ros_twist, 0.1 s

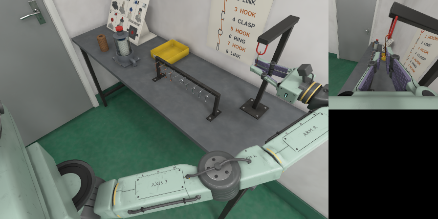R 858 -51 340, -1 100 0, 96 1 28, 12. Base. Camera 316 -281 738, 38 54 -75, 78 -62 -5

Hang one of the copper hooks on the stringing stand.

twist: {linear: {x: 0.000, y: 0.001, z: -0.012}, angular: {x: 0.00, y: 0.00, z: 0.00}}
gripper: {position: 0.010}
cmd_vel: {linear: {x: 0.000, y: 0.000}, angular: {z: 0.00}}
